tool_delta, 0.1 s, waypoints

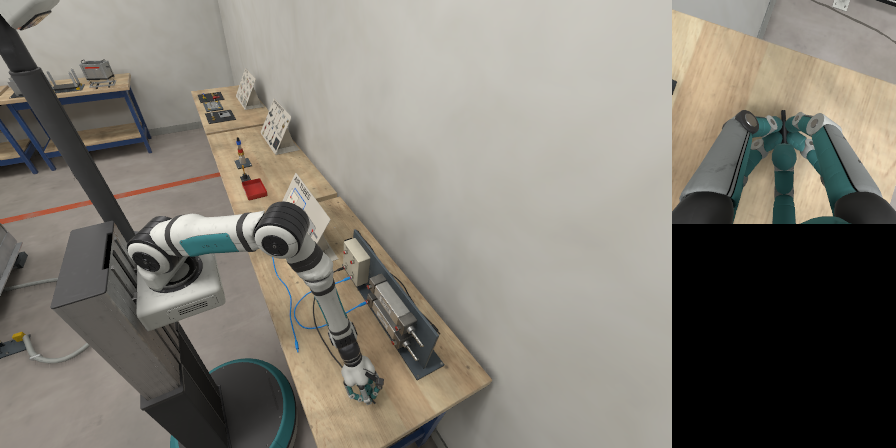R 106 1046 382, 33 88 -34, -92 38 10, 17, tips 0 -17 146, 16 -5 147, 8 8 142, 12 -17 93, -9 -4 142. Base. Camera 1090, 0 65 76, 100 -1 0

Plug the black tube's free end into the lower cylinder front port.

R495494491499495492486t500500500i499501499m491491491r500500500l512507491
